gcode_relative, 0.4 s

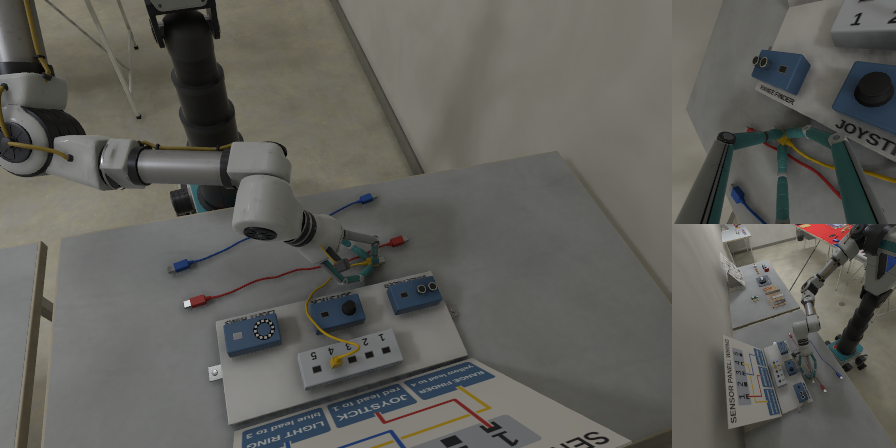R 581 191 815, 15 65 -75, -18 -72 -67, 11, tips 0 -8 199, 8 4 199, -17 7 198. Camera 850 -62 1503, -46 28 -84, 39 92 9

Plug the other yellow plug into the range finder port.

G91 G1 X0.3 Y0.2 Z29.3 A0.0 B0.0 C0.0 S0.0
M100 (thumb) 0.0 5.6 -2.8
M100 (index) -6.3 -3.9 -3.9
M100 (middle) 6.6 -4.3 -3.0
